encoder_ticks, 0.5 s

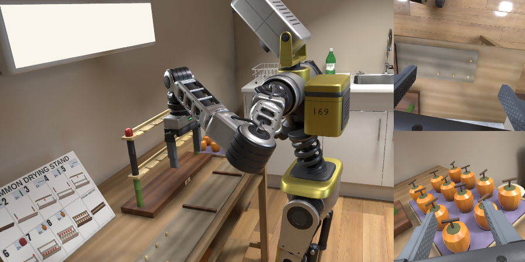R joints 54 74 -121 122 -39 -88 -46, 367 -401 913, 87 -42 -24, -44 -90 0, 62. L joints 106 107 -78 134 -74 113 -151, 221 400 1131, 0 0 -100, 0 100 0, 110. Torso joints 484. Base. Camera -287 1128 1489, 51 -80 -31, -85 -51 -9
2664,2892,669,3439,1602,1044,1524,62,3258,3270,1161,3570,1210,3334,333,110,484,0,0,2048

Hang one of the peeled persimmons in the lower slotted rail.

2665,2892,669,3439,1603,1044,1524,62,3257,3269,1160,3570,1210,3334,333,110,484,45,0,2048
